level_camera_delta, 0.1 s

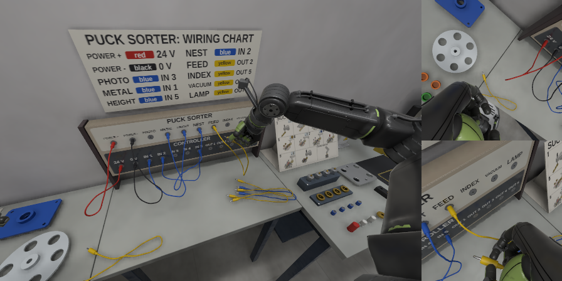R 71 324 435, -67 75 -1, 52 47 72, 1, tips 18 35 106, 19 56 108, 6 45 63, -10 43 56, -22 42 51. L -381 282 137, 85 49 21, 53 -82 -23, 14, tips 17 -26 106, 17 -68 108, 7 -44 74, -10 -40 66, -21 -39 59. Base. Head -17 36. Camera 609, 0 59 81, 100 0 0

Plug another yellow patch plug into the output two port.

R515531527493528506499t501516491i503484490m500499501r500500500l500500500 L500500500t500500499i500500500m500500500r500500499l500500500 B500500500
